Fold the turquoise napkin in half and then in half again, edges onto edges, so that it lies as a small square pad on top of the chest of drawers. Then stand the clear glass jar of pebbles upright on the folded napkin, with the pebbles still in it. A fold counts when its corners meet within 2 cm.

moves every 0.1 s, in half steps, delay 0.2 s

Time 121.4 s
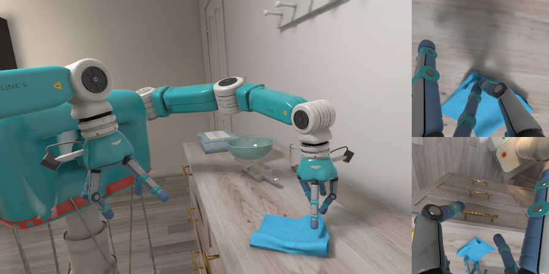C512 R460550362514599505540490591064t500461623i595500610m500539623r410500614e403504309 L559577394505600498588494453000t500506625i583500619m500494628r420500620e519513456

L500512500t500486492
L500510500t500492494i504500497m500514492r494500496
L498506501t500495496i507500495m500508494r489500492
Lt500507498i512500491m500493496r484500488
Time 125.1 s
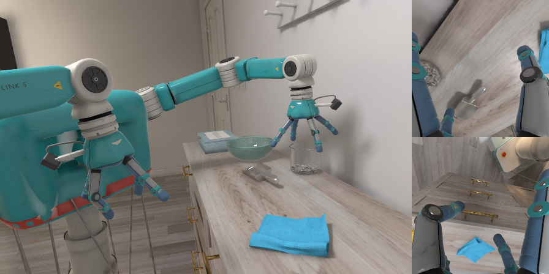C512 R460550362514599505540490591064t500461623i595500610m500539623r410500614e403505309 L568549442507600501513500401126t500573623i596500608m500427623r404500608e523494501

L518490578504536501500
L518490578502536499500
L518490578502536499500
L518492578504536499500
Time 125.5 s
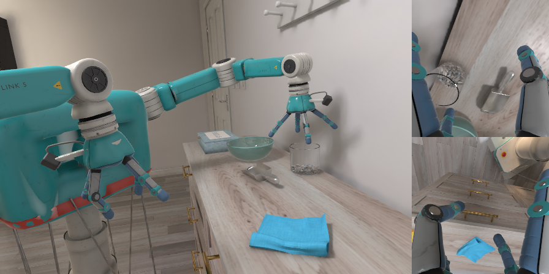C512 R460550362514599505540490591064t500461623i595500610m500539623r410500614e403505309 L573547459508600502486503401126t500573623i596500608m500427623r404500608e520494513

L517492576504536499500
L515492569504536501500
L512492559504536501500
L510492547504536499500
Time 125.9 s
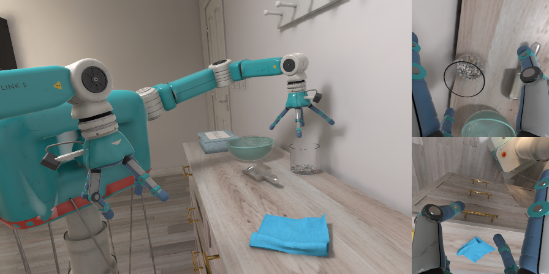C512 R460550362514599505540490591064t500461623i595500610m500539623r410500614e403505309 L577546476509600501459505409126t500573623i596500608m500427623r404500608e516495522

L507494533502534499500
L505496520502520499500
hold
hold
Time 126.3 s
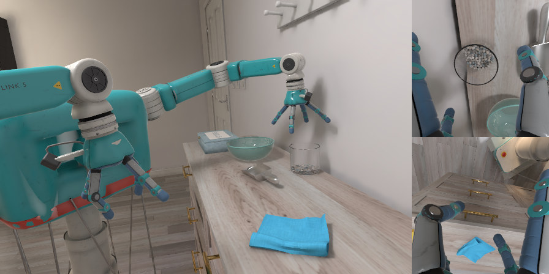C512 R460550362514599505540490591064t500461623i595500610m500539623r410500614e403505309 L580545487510600501436507423126t500573623i596500608m500427623r404500608e514495527

L498498501500500500500
hold
L498500501t500496500m500505500
L502510499501502502500t500495502i499500501m500508503r501500501
L506524500499506504500t500483504i498500502m500526505r504500503
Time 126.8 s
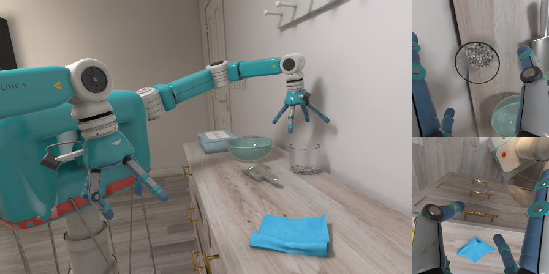C512 R460550362514599505540490591064t500461623i595500610m500539623r410500614e403505309 L580545488510599502434508425126t500573623i596500608m500427623r404500608e514495527

L512542498499506504500t500498500i500500501m500505501r500500501
L514554497499506504500t500488502i497500503m500519502r502500502e514516480
L512560498500506506500t500507497i501500499m500488496r498500498
L508558499499506504500
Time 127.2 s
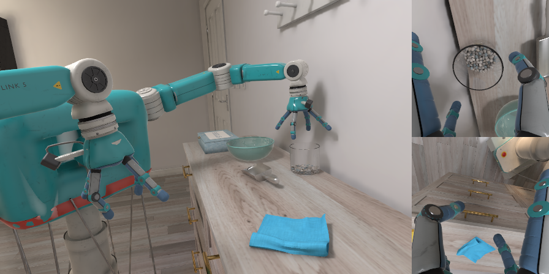C512 R460550362514599505540490591064t500461623i595500610m500539623r410500614e403504309 L582553487507600501432506427106t500563626i596500609m500443627r406500610e516497525

L504556501r498500498
L503548501
L500534500500500500500
L498520501
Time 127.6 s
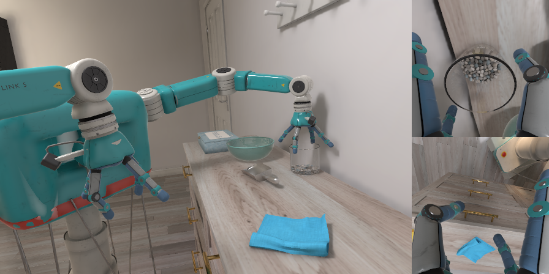C512 R460550362514599505540490591064t500461623i595500610m500539623r410500614e403505309 L584566487504600501429504430121t500568624i595500610m500434623r404500609e518502522

L499508503
hold
hold
hold
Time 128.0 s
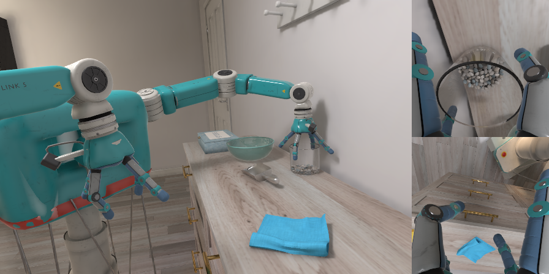C512 R460550362514599505540490591064t500461623i595500610m500539623r410500614e403505309 L584570487504600501429504430123t500568623i595500610m500432623r404500608e519504521

Lt500491500i502500498m500509500
Lt500487500m500512500
Lt500489500m500512500
Lt500493500m500512500
Lt500496500i502500498m500501500
Lt500498501m500509501r501500501
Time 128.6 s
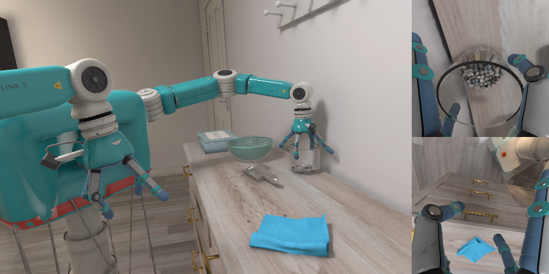C512 R460550362514599505540490591064t500461623i595500610m500539623r410500614e403505309 L584570487504600501429504430101t500557623i594500610m500443623r404500608e519504521

Lt500486501i499500500m500531497r503500503
Lt500472498i497500502m500550488r505500504
Lt500466495i496500504m500553483r505500504
Lt500463493i496500503m500554480r505500504
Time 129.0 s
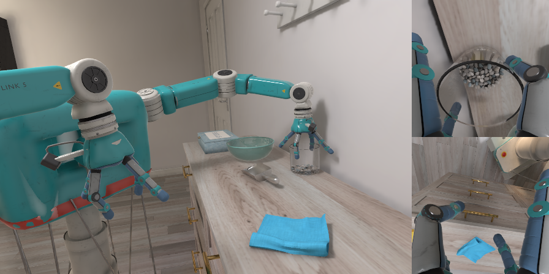C512 R460550362514599505540490591064t500461623i595500610m500539623r410500614e403505309 L584570487504600501429504430096t500555624i593500611m500445623r404500609e519504521

Lt500461491i497500502r505500504
Li497500502r506500504
Lt500463492i496500503r506500504
L498484501m500555480r506500504
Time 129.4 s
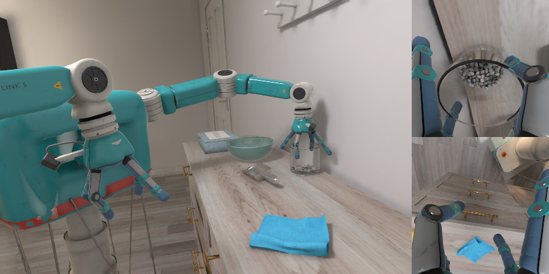C512 R460550362514599505540490591064t500461623i595500610m500539623r410500614e403505309 L584570487504600501429503430094t500554624i587500616m500447623r410500614e519504521

L496464501r506500503
L494436494i500500499r506500503
L485410480
L475416458500498500500i501500499r505500502
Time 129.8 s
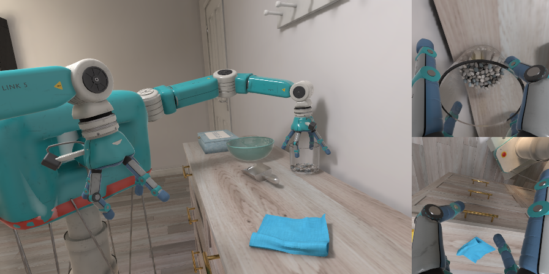C512 R460550362514599505540490591064t500461623i595500610m500539623r410500614e403505309 L584568487504600501429504430094t500554623i584500618m500447623r418500619e519503521

L467442433500492500500
L461470416500490500500
L459486408500492500500e507486470
L456494407500494500500e511488463
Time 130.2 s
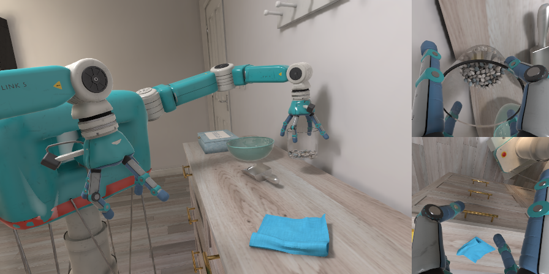C512 R460550362514599505540490591064t500461623i595500610m500539623r410500614e403505309 L579553478504600501431504428094t500554623i581500620m500447623r424500621e518498520

L456496407500496500500e513496458
L458496407498496501500e514498453
L459494408498496501500e512498449
L456494407500496500500e511496444
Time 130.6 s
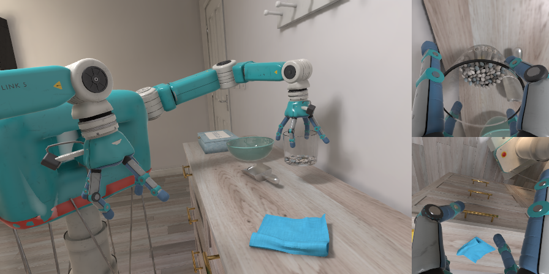C512 R460550362514599505540490591064t500461623i595500610m500539623r410500614e403504309 L570552458504600502435504424094t500555623i581500620m500447623r424500621e521496512

L457496409500496500500e509498440
L456494407499496498500e507498434
L458494407499496498500e504500431
L457494409498496501500e503502427
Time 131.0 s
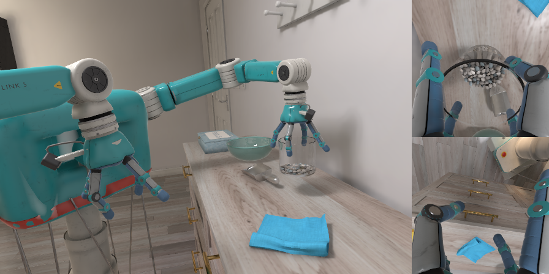C512 R460550362514599505540490591064t500461623i595500610m500539623r410500614e403504309 L561552437504600502437504422094t500555623i581500620m500447623r424500621e523495500

L457494409498496501500e498500425
L457496409500496500500e492500420
L457496409500496500500
L458498413499496498500
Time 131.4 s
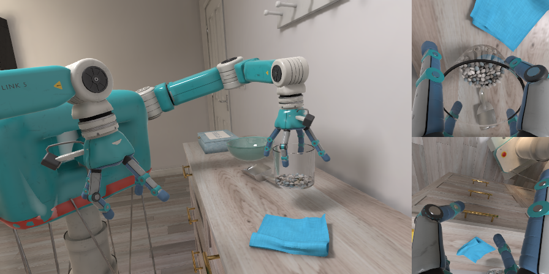C512 R460550362514599505540490591064t500461623i595500610m500539623r410500614e403504309 L552552417504600501440503420094t500555623i581500620m500447623r424500621e523496484

L462506420499496498500
L467514433498496501500
L474522450498496501500
L481524468499496498500
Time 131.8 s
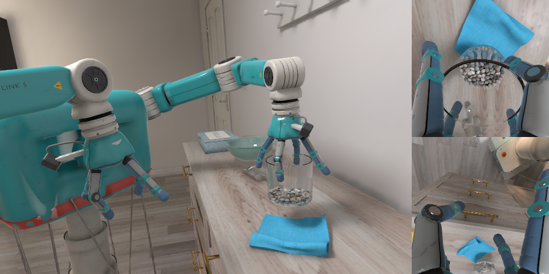C512 R460550362514599505540490591064t500461623i595500610m500539623r410500614e403504309 L543554397504600502442504418094t500555623i581500620m500447623r424500621e520497466

L488520483
L492510490
hold
hold
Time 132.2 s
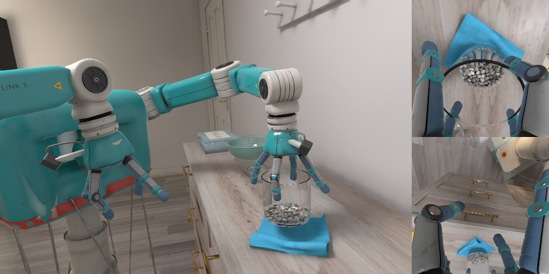C512 R460550362514599505540490591064t500461623i595500610m500539623r410500614e403504309 L539560389504600502445504417094t500555623i581500620m500447623r424500621e518501458

hold
hold
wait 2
L497494503
hold
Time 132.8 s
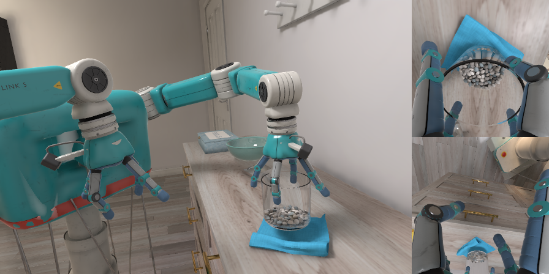C512 R460550362514599505540490591064t500461623i595500610m500539623r410500614e403504309 L539561388504600502445504417094t500555623i581500620m500447623r424500621e518501458

hold
hold
L498504501
L498516501
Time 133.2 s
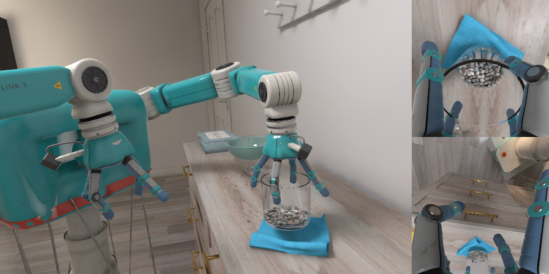C512 R460550362514599505540490591064t500461623i595500610m500539623r410500614e403504309 L539561388504600502445504417094t500555623i581500620m500447623r424500621e518501458

L498522501
L496520501
L497516503
L497512503
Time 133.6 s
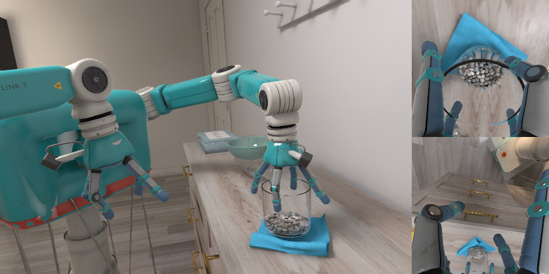C512 R460550362514599505540490591064t500461623i595500610m500539623r410500614e403504309 L539565388504600502445504417094t500555623i581500620m500447623r424500621e518503458

L498510501
L498506501
L498502501
L499500503
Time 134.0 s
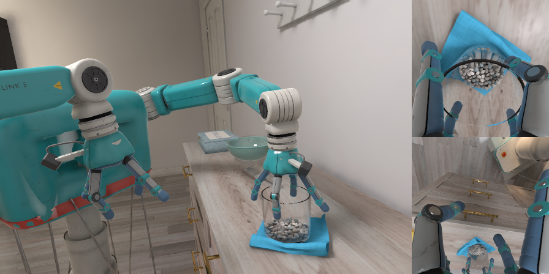C512 R460550362514599505540490591064t500461623i595500610m500539623r410500614e403504309 L539569388504600501445503417094t500555623i581500620m500447623r424500621e519506458

L499500503
hold
hold
L498494501
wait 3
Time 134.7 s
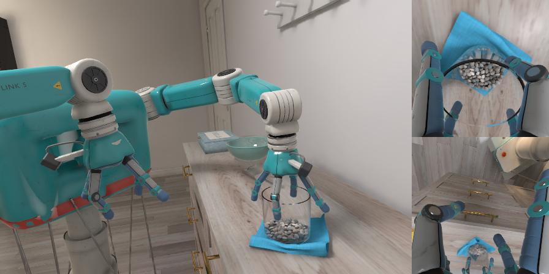C512 R460550362514599505540490591064t500461623i595500610m500539623r410500614e403505309 L539569388504600501445503417094t500555623i581500620m500447623r424500621e519506458

L498494501
hold
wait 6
L498496501t500469495m500545487
Lt500488500i501500499m500519499
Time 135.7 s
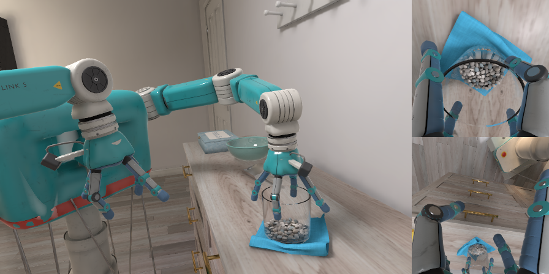C512 R460550362514599505540490591064t500461623i595500610m500539623r410500614e403504309 L539569388504600502445503417094t500555623i581500620m500447623r424500621e519506457

Lt500501500i501500500m500499500
Lt500502500i501500500m500498500
Lt500503500m500497500
Lt500503500m500497500
Lt500511500i506500496m500487500r491500496
L499498503t500513500i508500495m500484500r486500492
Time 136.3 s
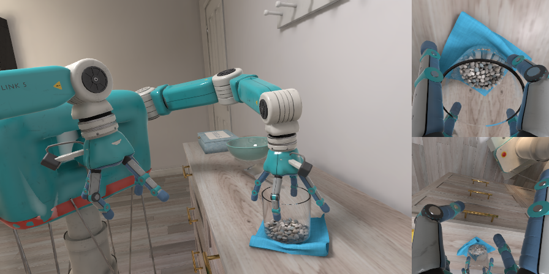C512 R460550362514599505540490591064t500461623i595500610m500539623r410500614e403504309 L539569388504600501445503417100t500558623i581500620m500444623r424500621e519506457

Li512500491
Lt500505500i509500494r489500493
L498496501t500502500r493500495
L498480501r494500495
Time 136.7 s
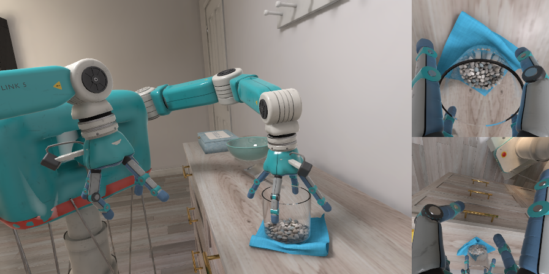C512 R460550362514599505540490591064t500461623i595500610m500539623r410500614e403505309 L539569388504600501445503417126t500571624i586500617m500428623r413500616e519506457

L496458501i505500496
L491428505i505500495
L483406512
L470404529r495500495
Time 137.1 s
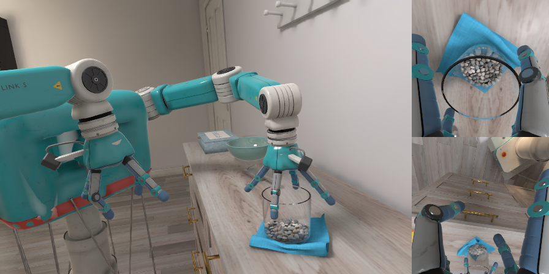C512 R460550362514599505540490591064t500461623i595500610m500539623r410500614e403505309 L539565388504600501445504417126t500573624i592500612m500427623r408500612e518504458

L455416547i503500497
L443432562i503500497r497500497
L437446570r497500497
L440456567
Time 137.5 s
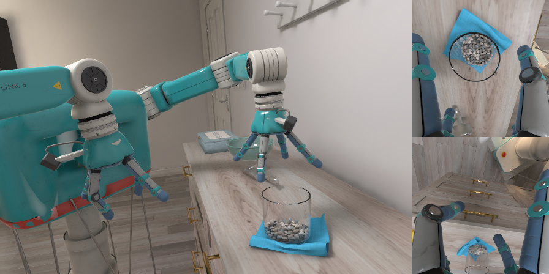C512 R460550362514599505540489591064t500461623i595500610m500539623r410500614e403505309 L532546394504600501444504417126t500573624i593500612m500427623r407500611e519493466

L450462557
L460470543
L469478532r495500495
L481486519e495486516
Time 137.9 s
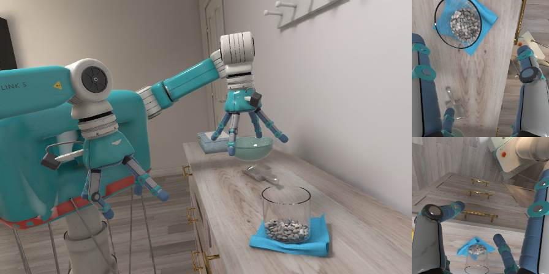C512 R460550362514599505540489591064t500461623i595500610m500539623r410500614e403505309 L520537409505600501444504417126t500573624i592500612m500427623r408500612e520485481

Lr497500497
Lr497500497
L498498501
hold
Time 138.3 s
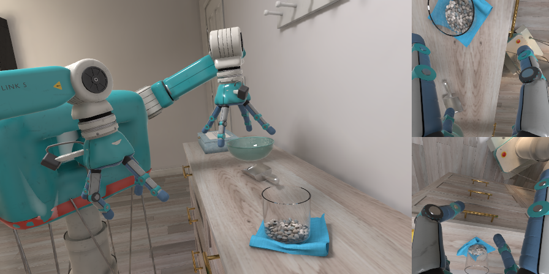C512 R460550362514599505540490591064t500461623i595500610m500539623r410500614e403505309 L516534413505600502445504417126t500573624i592500612m500427623r407500611e519483485

hold
hold
hold
hold
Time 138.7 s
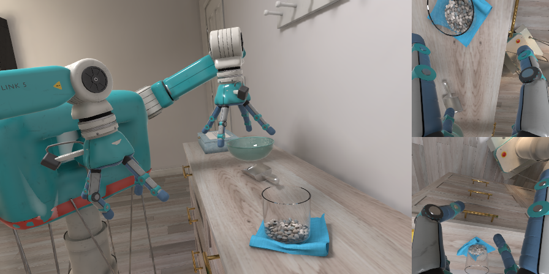C512 R460550362514599505540490591064t500461623i595500610m500539623r410500614e403505309 L516534413504600502445504417126t500573624i592500612m500427623r408500612e519483485

hold
hold
hold
hold
